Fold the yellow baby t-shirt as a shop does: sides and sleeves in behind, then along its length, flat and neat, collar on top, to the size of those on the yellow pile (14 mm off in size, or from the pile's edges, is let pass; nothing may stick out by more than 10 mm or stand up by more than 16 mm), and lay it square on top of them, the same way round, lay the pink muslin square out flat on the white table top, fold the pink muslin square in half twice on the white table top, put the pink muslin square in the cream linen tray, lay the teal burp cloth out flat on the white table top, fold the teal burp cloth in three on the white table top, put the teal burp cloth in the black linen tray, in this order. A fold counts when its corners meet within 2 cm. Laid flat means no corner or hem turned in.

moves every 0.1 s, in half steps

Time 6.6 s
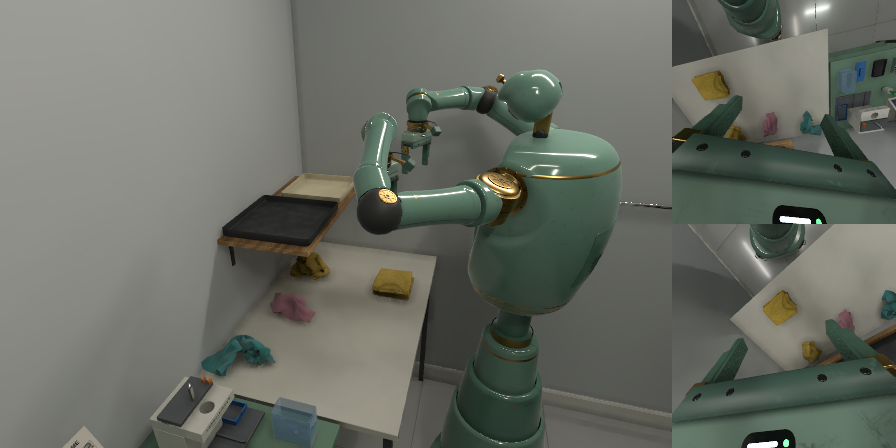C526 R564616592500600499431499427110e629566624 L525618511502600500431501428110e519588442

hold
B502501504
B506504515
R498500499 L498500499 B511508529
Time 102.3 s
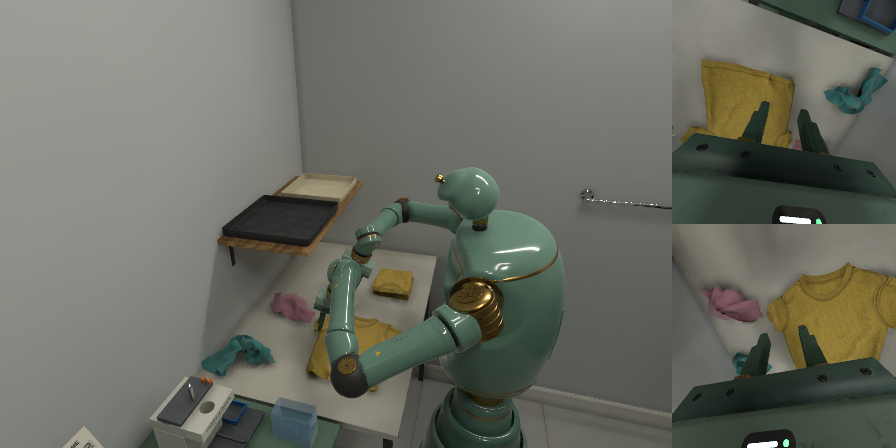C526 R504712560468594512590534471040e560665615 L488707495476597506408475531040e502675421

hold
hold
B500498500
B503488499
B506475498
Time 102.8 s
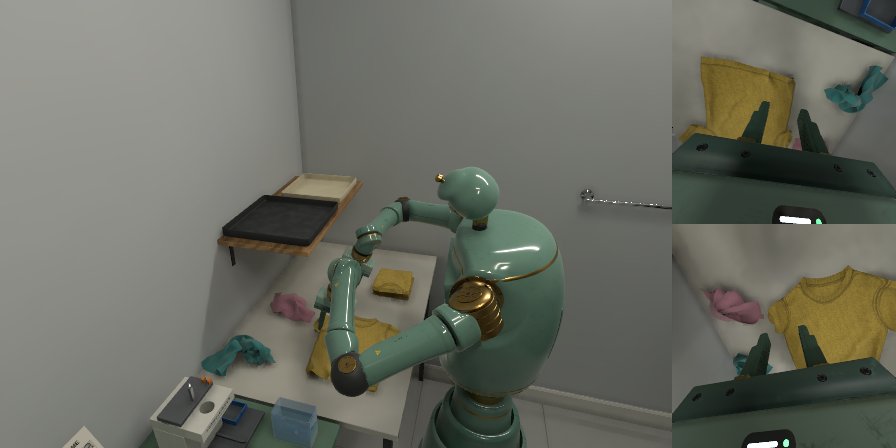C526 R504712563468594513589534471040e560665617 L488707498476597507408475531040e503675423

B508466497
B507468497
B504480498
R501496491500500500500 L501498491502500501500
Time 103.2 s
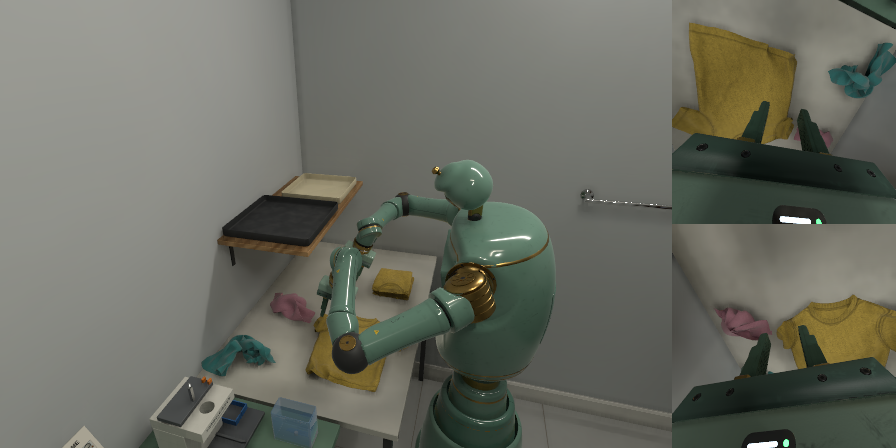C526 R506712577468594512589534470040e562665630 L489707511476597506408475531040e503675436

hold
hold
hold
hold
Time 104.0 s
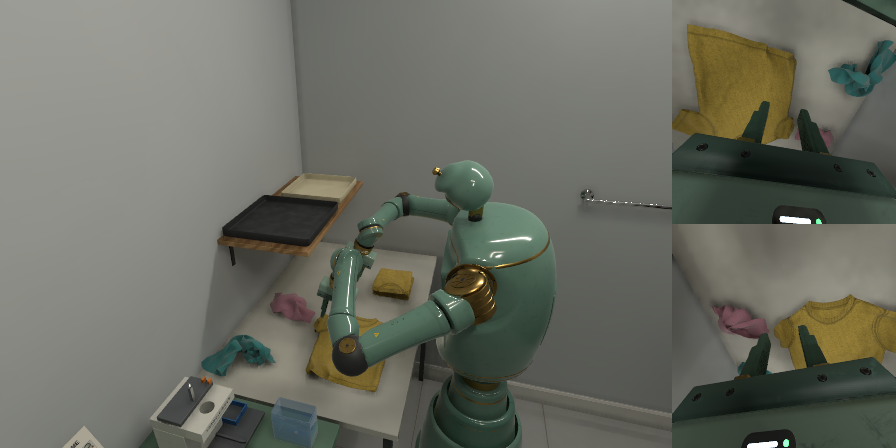C526 R507713575469594511591533474040e563665630 L489708512476597507410475534040e503676437

R528510490502480494500 L501516520496518502500
R530512486503478492500 L502518523496520502500
R536516485503474492500 L501522527495522504500
R539516484504470491500 L500522529497522505500
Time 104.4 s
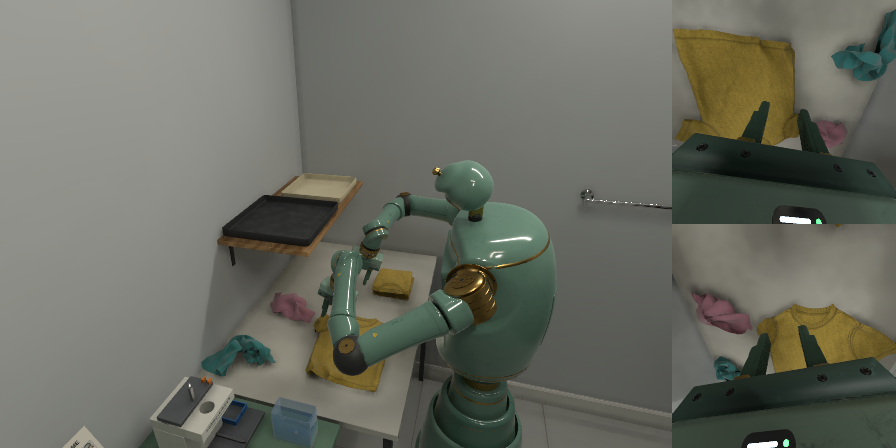C526 R513715573472596509595529488040e564665631 L489712516475597507415475547040e504680441

R543516485504470491500 L504524531497524505500
R544516483504470491494 L503524533495526504494
R544518483505468489500 L503528533495528504500
R542520482505466489500 L502528534495528504500e513536532
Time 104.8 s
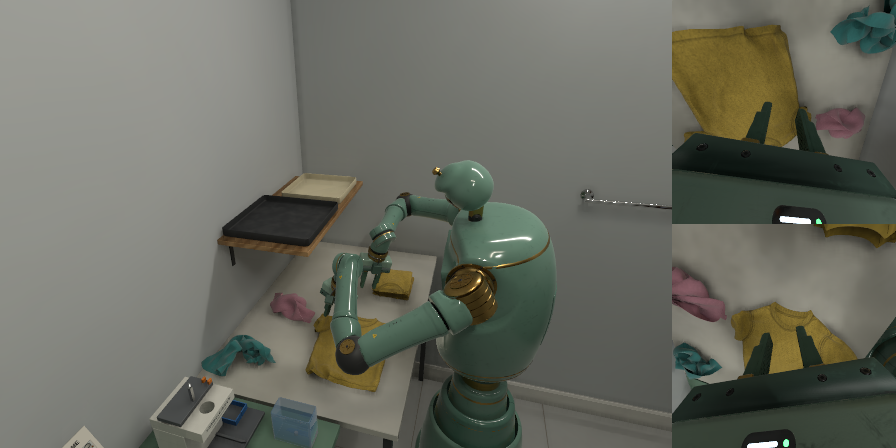C526 R523720569478597506597521515034e565666632 L490718524474596509428475565034e505686448

R542520482505466489500 L503528535495528504500
R542518482503466488500 L502526537495530504500
R541518484503468488500 L502526537495530504500
R539520484504468491500 L503528535494528506500
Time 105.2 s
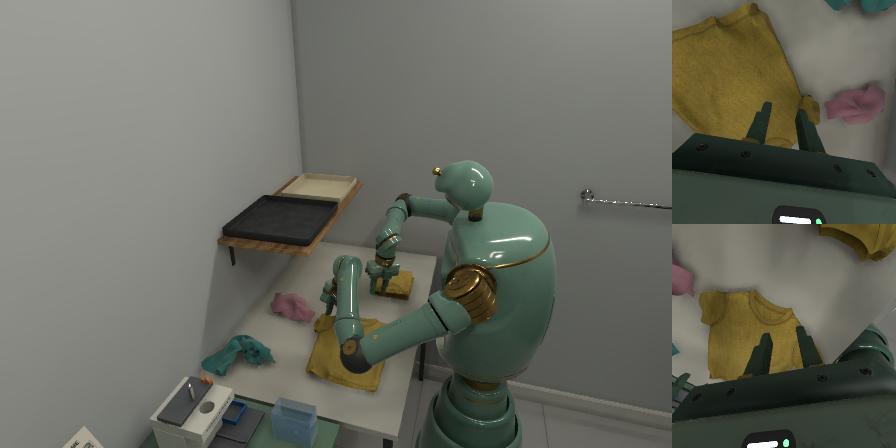C526 R531724565485599504591512539034e564667632 L490724531474596510445476580034e508693455

R536522485504470491500 L502526537496528507500
R530520486504472491500 L502524537497528505500
R528520487503474492500 L502522537496526502500
R522518488503476492500 L502522534495524504500
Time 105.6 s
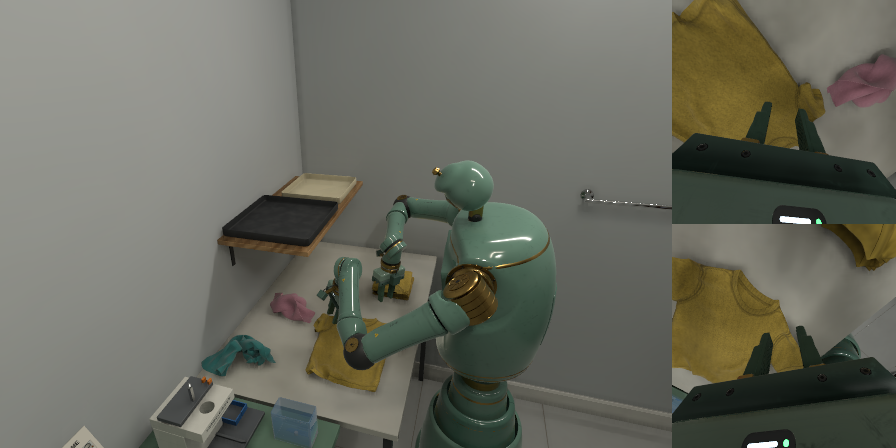C526 R537728563489599504583507555034e563668630 L490729538474596512460478589034e510696461

R518518488502476494500 L503522535492524502500e512512536
R513518487498478496500 L502520537491524499500
R510518485497478498500 L502518542489522498500
R508518484497478498500 L501516543487524499500
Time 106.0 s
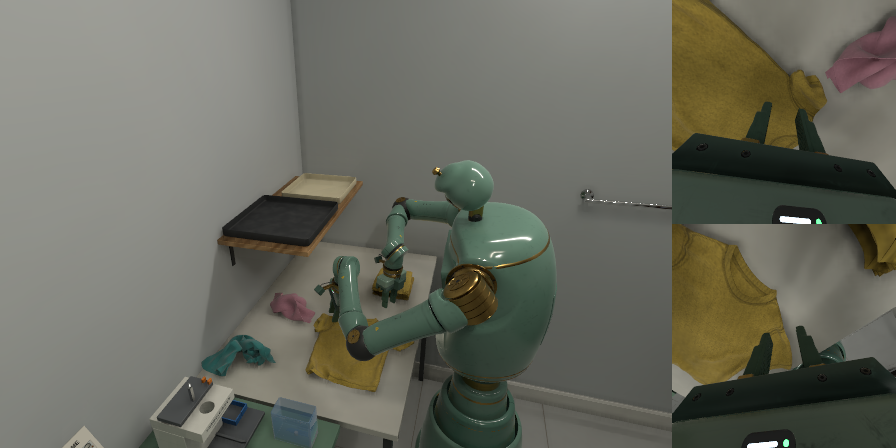C526 R540733559492600502571504570034e562669629 L491734548476597509479486597034e512697470

R507518481497478498500 L501516543487526499500
R509520479497478498500 L500516545487524499500
R506520480497478498500 L500516545487524499500
R505520482498480496500 L500516545488524497500
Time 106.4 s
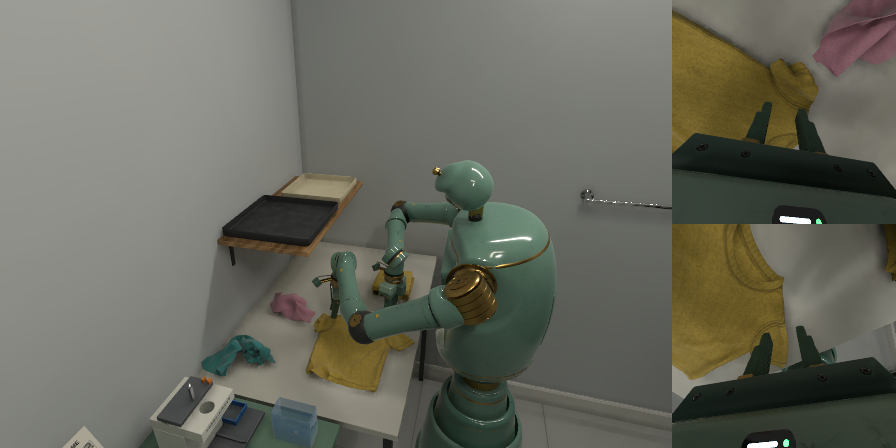C526 R541737555495600498559504581034e561672627 L490738557479598502497497600034e514694483

R505520482499482497500 L499514542489522498500
R505518482498484499500 L497516538491518499500
R504518483498486499500 L497516534491516499500
R503520488498490499500 L499514528493514500500
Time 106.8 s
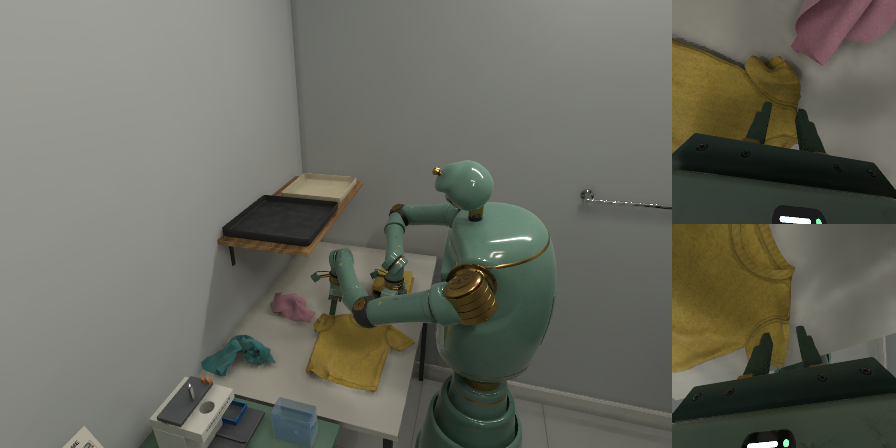C526 R542741552496600497550504586034e558674624 L490742564481598498509504600034e517690495

R503520492498492499500 L500514519496510500500
R502518494 L500514512497506501500
R502518497500498500500 L498516506
R501518498 L499520502
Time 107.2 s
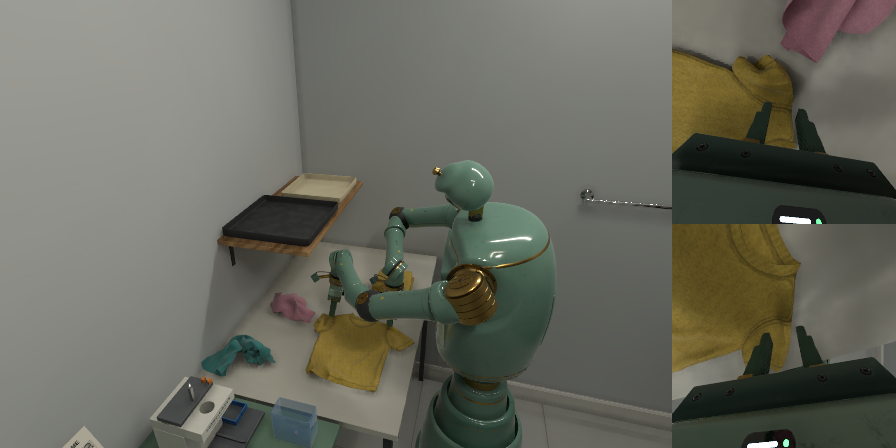C526 R542746551497600497547504588034e558677623 L490746567481598496514507599034e520689500

R500520500 L500520500
R500520500 L501518498
R502516501 L501516498
R503510499 L503514499
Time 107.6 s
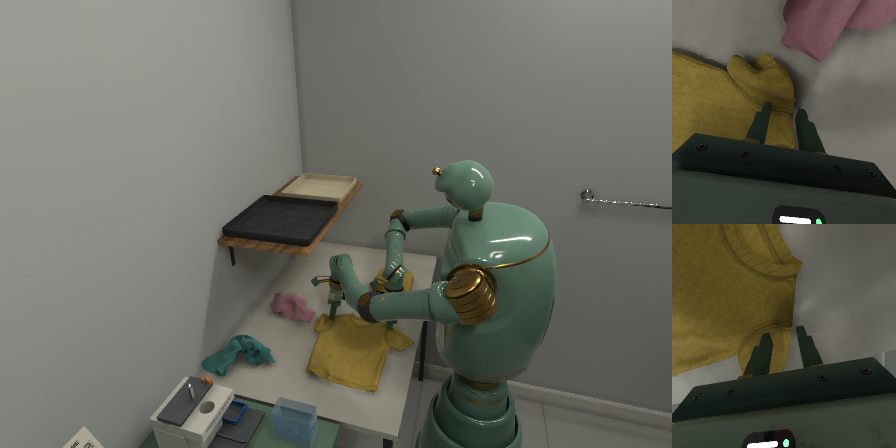C526 R542749551497600497547504588034e559679622 L490749567481598496514507599034e521690500

R500506500
R500502500
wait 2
L500500500
hold
R500498500
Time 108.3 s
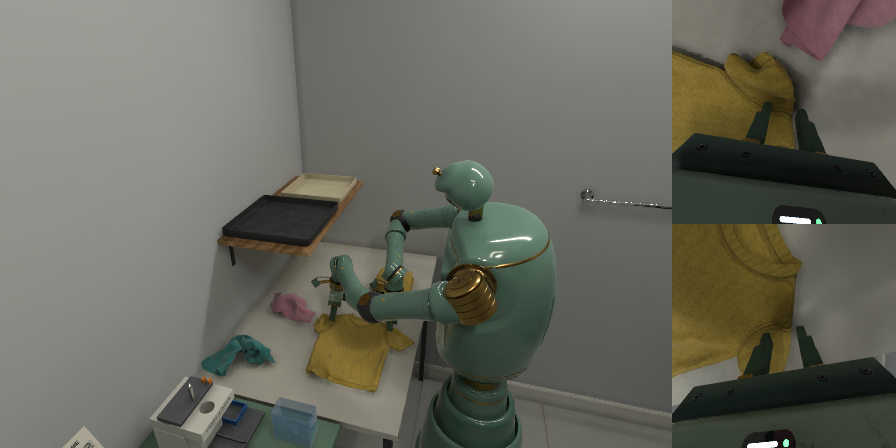C526 R542750551497600497547504588034e559680622 L490750567481598496514506599034e521690500

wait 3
R502500501
R502504501 L500502500
R501506498 L500506500
R501506498 L501506498
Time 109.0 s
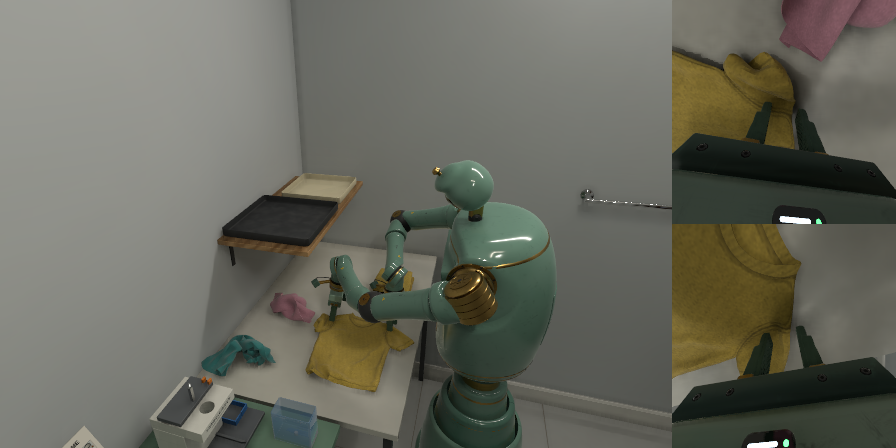C526 R542751551497600497547504588034e559680622 L490751567481598496514506599034e522690501

R500506500 L501506498
R500506500 L500506500
R503506499 L500506500
R503506499 L500506500
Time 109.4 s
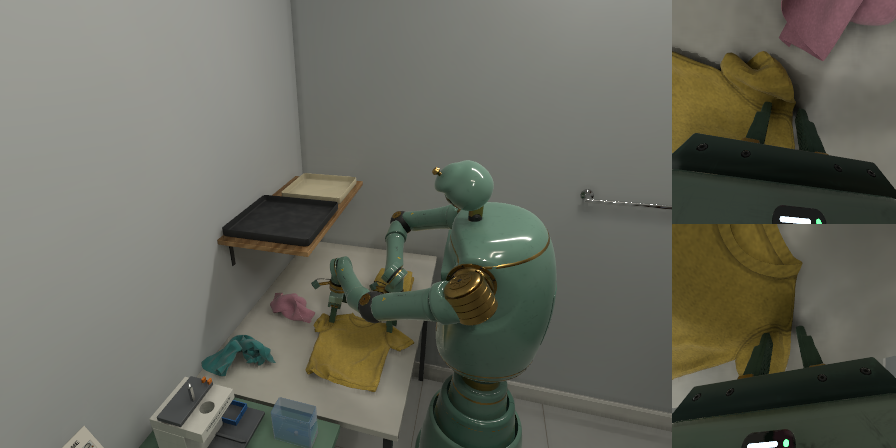C526 R542752551497600497547504588034e560681622 L490752567481598496514507599034e522691501

R501506498 L501506498
R500506500 L503506499
R500506500e498498499 L501506498
R500506500 L500506500
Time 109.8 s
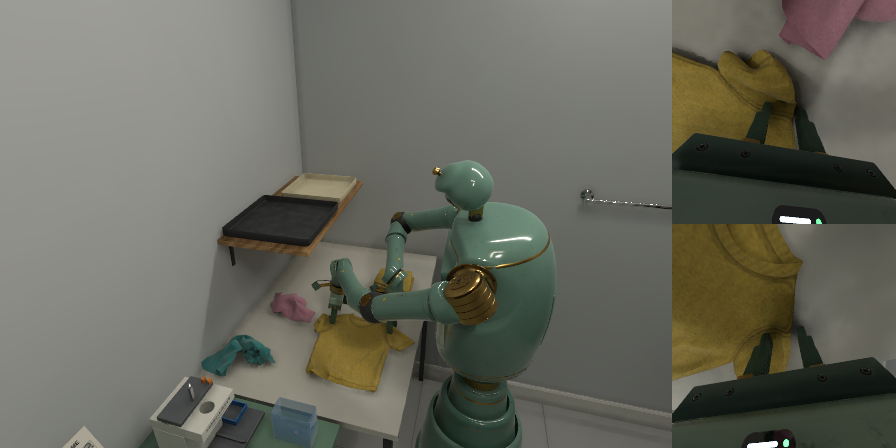C526 R542754551497600497547504588034e560681622 L490754567481598496514506599034e522691501

R500498500 L500500500
hold
hold
hold
hold
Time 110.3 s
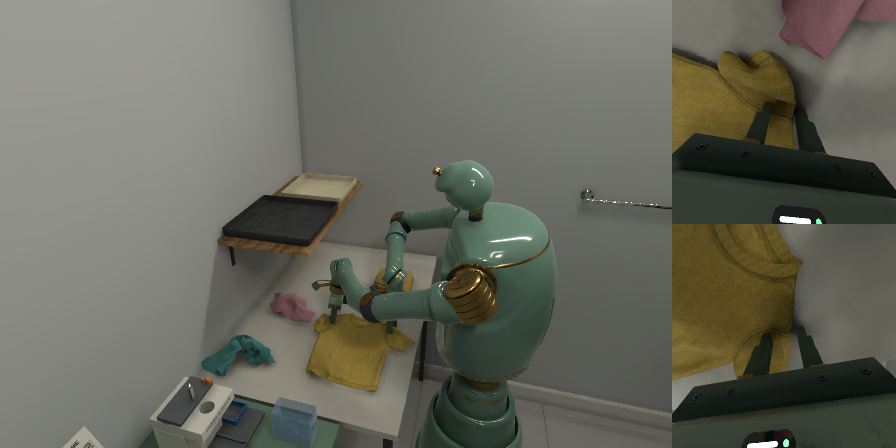C526 R542754551497600497547504588034e560681622 L490754567481598496514507599034e523691501

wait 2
R500502500
L500502500
R500504500
R500504500 L500504500
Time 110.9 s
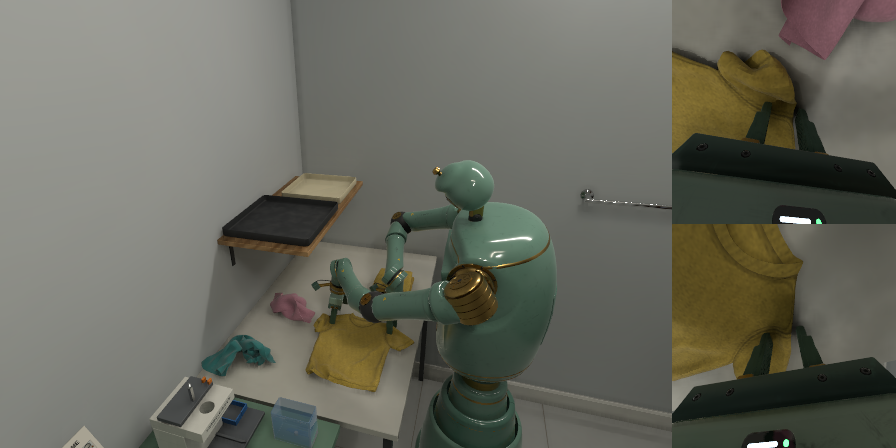C526 R542754551497600497547504588034e560681622 L490754567481598496514506599034e523691501

R500504500
hold
hold
R500504500500500500496 L500504500500500500495
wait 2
